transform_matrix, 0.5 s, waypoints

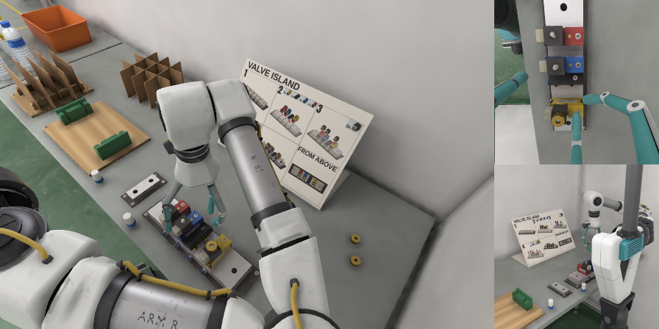R 334 -257 136, -1 -7 -100, 86 -51 3, 70, tips 0 -89 201, 15 9 200, -16 9 199. Base. Camera 134 -532 696, 51 42 -75, 65 -76 2
matrix: 0.514 0.858 -0.007 0.334 0.855 -0.513 -0.071 -0.257 -0.065 0.031 -0.997 0.136; gripper: 0.070; thumb: 0.000 -0.089 0.201; index: 0.015 0.009 0.200; middle: -0.016 0.009 0.199
base: 0.000 0.000 0.000

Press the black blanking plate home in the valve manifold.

matrix: 0.139 0.990 -0.006 0.349 0.984 -0.139 -0.112 -0.243 -0.112 0.010 -0.994 0.130; gripper: 0.075; thumb: 0.000 -0.096 0.200
